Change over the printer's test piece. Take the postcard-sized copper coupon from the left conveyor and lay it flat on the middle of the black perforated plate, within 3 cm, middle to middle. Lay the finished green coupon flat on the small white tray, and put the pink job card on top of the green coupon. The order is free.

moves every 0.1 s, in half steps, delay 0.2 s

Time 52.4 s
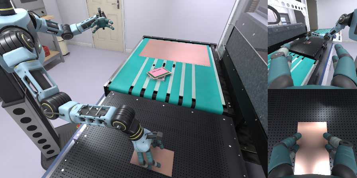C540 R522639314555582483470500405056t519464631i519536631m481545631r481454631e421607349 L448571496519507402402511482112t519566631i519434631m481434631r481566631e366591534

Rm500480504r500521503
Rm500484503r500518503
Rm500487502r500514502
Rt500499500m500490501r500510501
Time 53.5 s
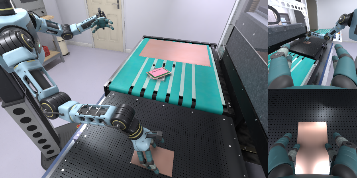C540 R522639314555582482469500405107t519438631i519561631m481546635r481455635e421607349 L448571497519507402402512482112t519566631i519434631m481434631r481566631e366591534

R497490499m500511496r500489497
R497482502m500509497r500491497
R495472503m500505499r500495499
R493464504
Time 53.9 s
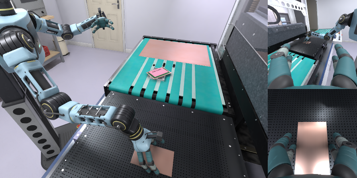C540 R522639314555582483470500405107t519438631i519561631m481558632r481442632e421607349 L448571496519507402402511482112t519566631i519434631m481434631r481566631e366591534

R485452506r500499500
R478440510
R462430518
R448422526
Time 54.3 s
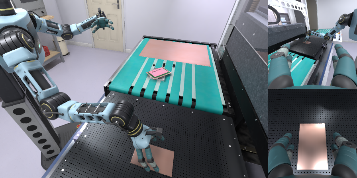C540 R521633314555582482469500405107t519438631i519561631m481562631r481439631e420606349 L448571496519507402402511482112t519566631i519434631m481434631r481566631e366591534

R435424531
R430432534
R433446532e468518497
R439458531
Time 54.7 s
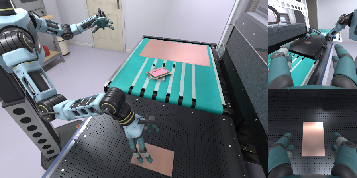C540 R513622318555581482469500405107t519438631i519561631m481562631r481439631e417609349 L448571496519507402402511482112t519566631i519434631m481434631r481566631e366591534

R448466526
R455474522
R469482514
R482490508
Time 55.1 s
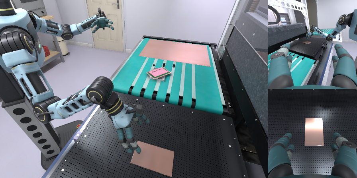C540 R504615322555581482469500405107t519438631i519561631m481562631r481439631e412612349 L448571496519507402402511482112t519566631i519434631m481434631r481566631e366591534

hold
hold
hold
hold
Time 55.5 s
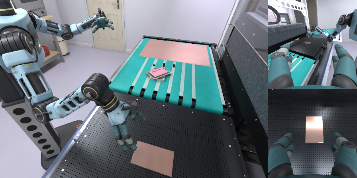C540 R502614324555582482470500405107t519438631i519561631m481562631r481439631e410613349 L448571496519507402402511482112t519566631i519434631m481434631r481566631e366591534

hold
hold
hold
hold
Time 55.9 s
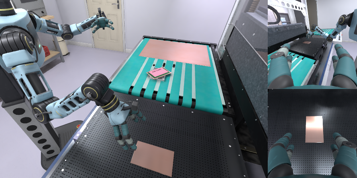C540 R502614324555582483470500405107t519438631i519561631m481562631r481439631e410613349 L448571496519507402402511482112t519566631i519434631m481434631r481566631e366591534

hold
hold
hold
hold
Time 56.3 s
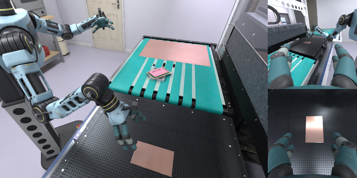C540 R502614324555582483470500405107t519438631i519561631m481562631r481439631e410613349 L448571496519507402402511482112t519566631i519434631m481434631r481566631e366591534

done
